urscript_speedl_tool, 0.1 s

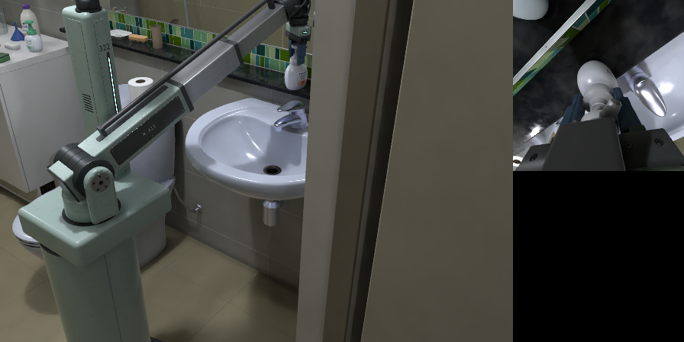R 146 602 1792, 0 100 0, 43 0 -90, 47. Camera 1713, 0 52 86, 100 0 0

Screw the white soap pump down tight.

speedl(in_tool([0.000, 0.001, 0.012, 0.00, 0.00, 1.78]), a=5)
rq_move(155)
